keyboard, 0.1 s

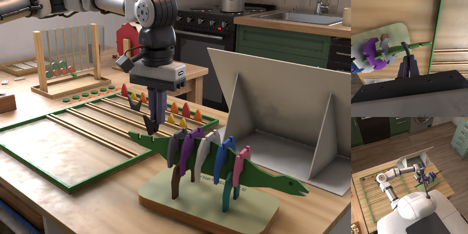R -37 318 796, 0 100 0, -85 0 52, 5. Base. Camera 487, 0 37 93, 100 0 0

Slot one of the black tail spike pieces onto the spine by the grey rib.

> f3 e1 x5
